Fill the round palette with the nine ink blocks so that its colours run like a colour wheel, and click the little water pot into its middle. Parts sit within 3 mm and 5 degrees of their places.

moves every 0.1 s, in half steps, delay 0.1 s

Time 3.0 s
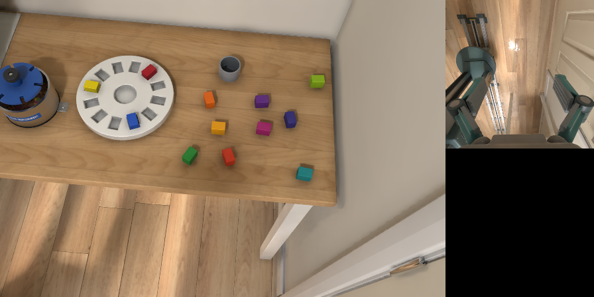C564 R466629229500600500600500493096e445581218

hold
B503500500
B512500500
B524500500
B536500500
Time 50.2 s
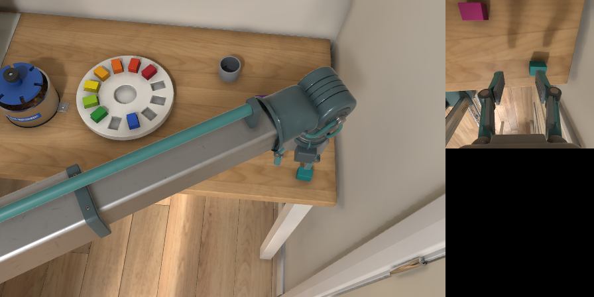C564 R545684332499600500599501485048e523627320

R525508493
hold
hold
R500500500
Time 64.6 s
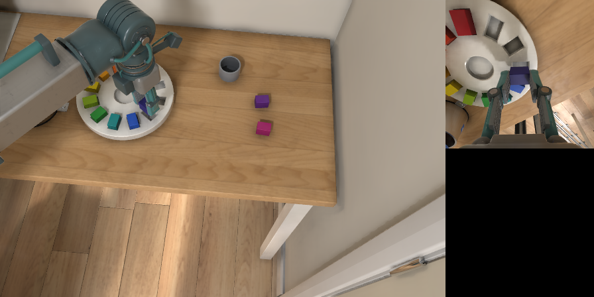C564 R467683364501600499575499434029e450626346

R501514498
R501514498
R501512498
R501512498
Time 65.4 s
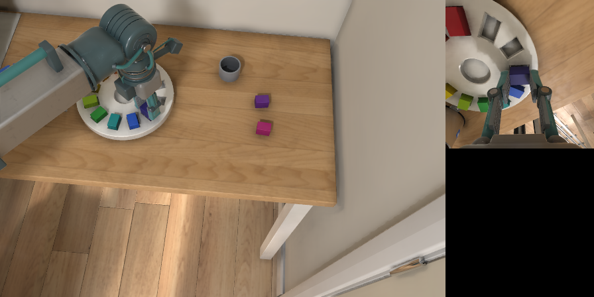C564 R468688363501600499576499435029e450630345

R500514500
R500512500
R500508500
hold
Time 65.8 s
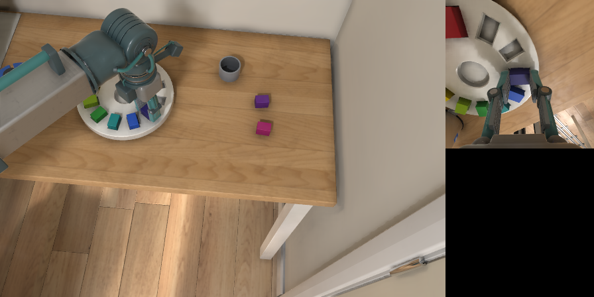C564 R468690363501600499576499435029e450632345

hold
hold
R500500500500500500519
hold
hold
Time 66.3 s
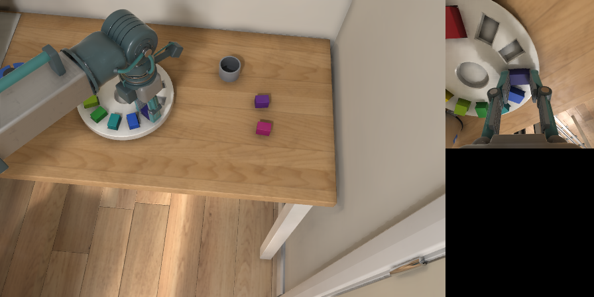C564 R468690363501600499576499435031e450632345

hold
hold
hold
R500492500
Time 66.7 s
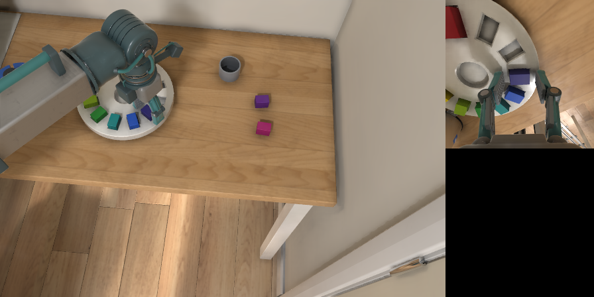C564 R468690363501600499576499435048e450632345

R502474501500498500500
R520462504499490502500
R550456509499480502500
R582462513499470502500
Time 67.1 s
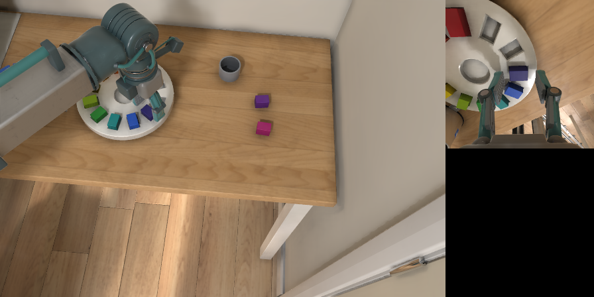C564 R469686363500600499578499437048e451629345

R605470518502462501500
R619480520502458501500
R627488523500456500500
R629494521500454500500
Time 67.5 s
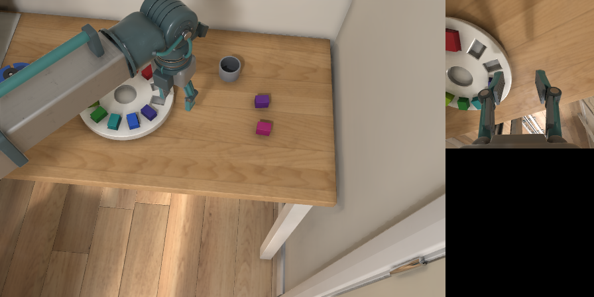C564 R489681367499600500591500458048e471624350

R629498521500454500500
R629502521500454500500
R629508521500456500500
R621514521500458500500
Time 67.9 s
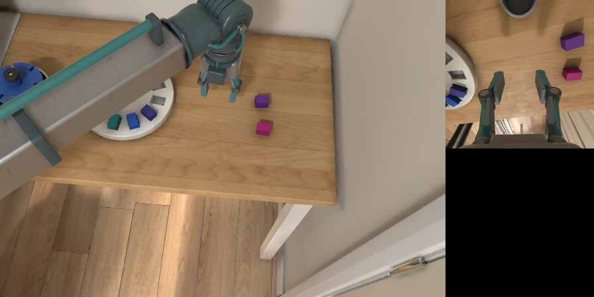C564 R511681370499600499599501484048e492624355

R612518518501462498500
R591522516501466498500
R568524511501474498500
R544520507500482500500
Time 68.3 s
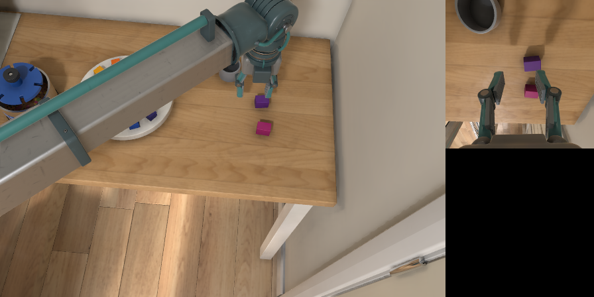C564 R526684373499600499600501502048e505626358

R522512503
hold
hold
hold
R499520502501500498500
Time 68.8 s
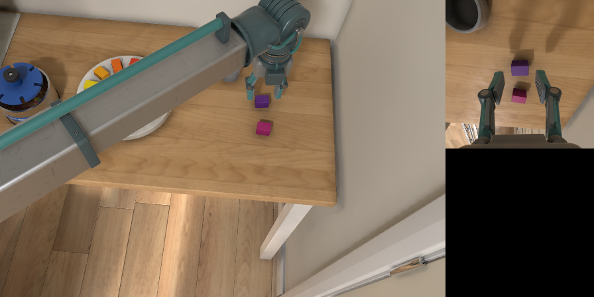C564 R530686373499600499600501508048e511629359

R499538502503502499500
R499540502
R500528500
R500514500
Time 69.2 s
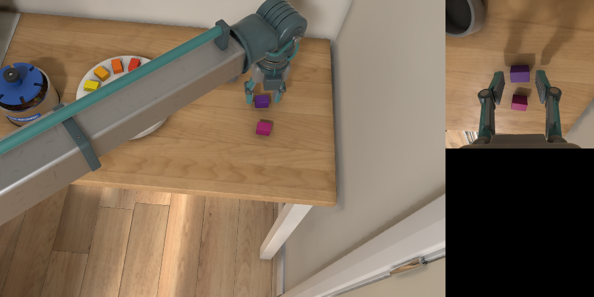C564 R530691374500600500600500507048e511633358

hold
hold
R500500500500500500472
hold
hold
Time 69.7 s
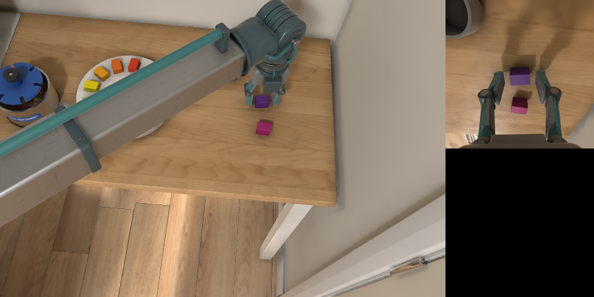C564 R530692374500600501600500507048e511634358

hold
hold
hold
R498498499
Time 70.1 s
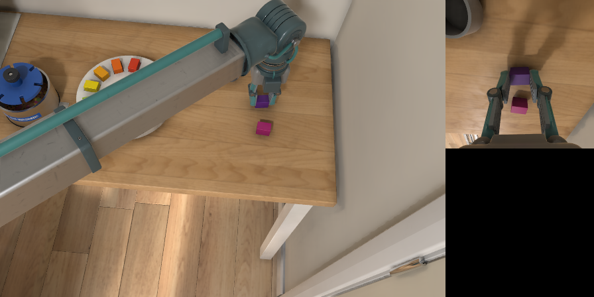C564 R530692374500600501600500507029e511634358

R494482500
R485462500500504500500
R461444498500508500500
R432438498500512500500
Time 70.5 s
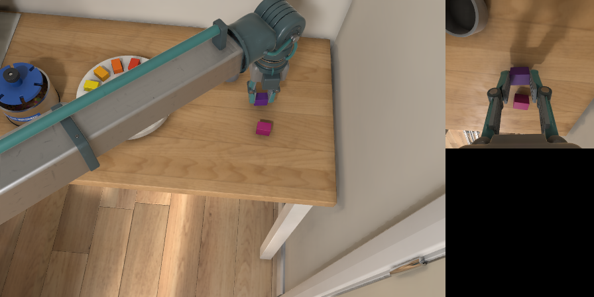C564 R528687374500600501600500505029e508630358

R398444498500514500500
R376454495500516500500
R361470495500518500500
R357482495500518500500
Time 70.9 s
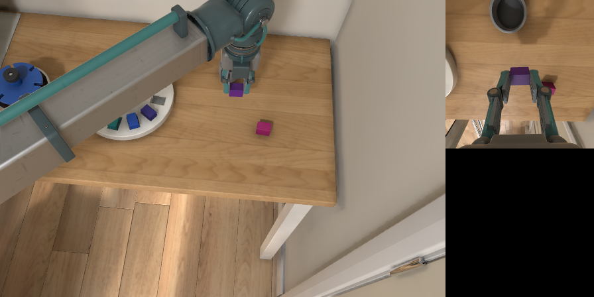C564 R509679373500600501600500497029e490622356

R354494497500518500500
R356504497500516500500
R367514496499516502500
R384522495499514502500
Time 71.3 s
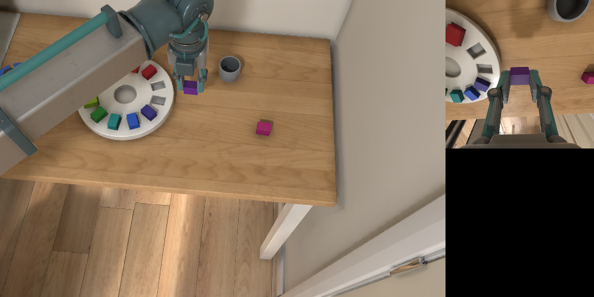C564 R485679373501600500599499487029e467622355

R411526497499512502500
R435526499500508500500
R463518499
R484510499
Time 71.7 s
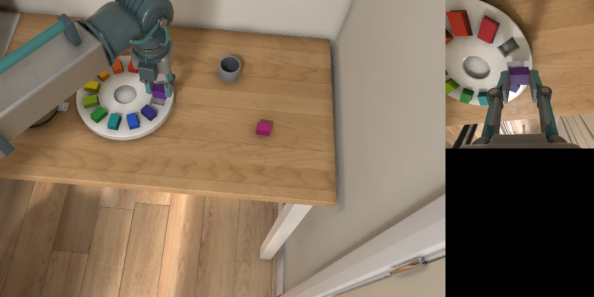C564 R473682372501600500598499481029e457625354

hold
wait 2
R500502500
R500504500
R500508500
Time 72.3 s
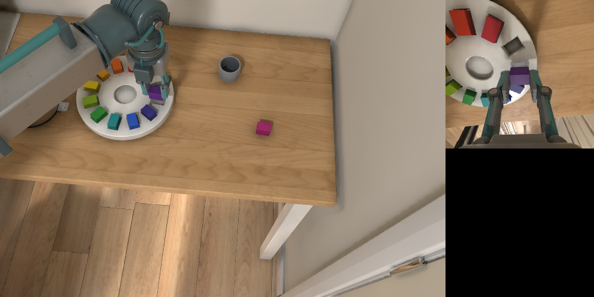C564 R472683372501600500598500481029e455626354

R500510500
R500510500
R500510500
R500510500
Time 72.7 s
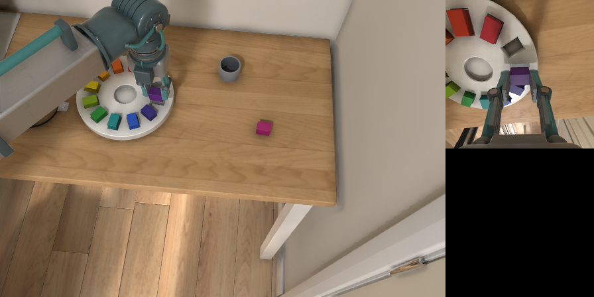C564 R472685372501600500598500481029e455628354

R500510500
R500512500
R500512500
R500514500
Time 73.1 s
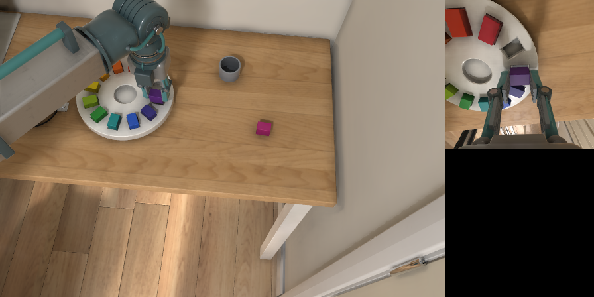C564 R472687372501600500598500481029e455630354

R500512500
R500514500
R500514500
R500512500
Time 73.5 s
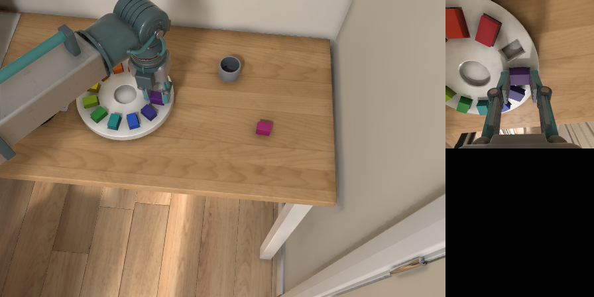C564 R472689372501600500598499481029e455632354

hold
hold
R500502500500502500519
hold
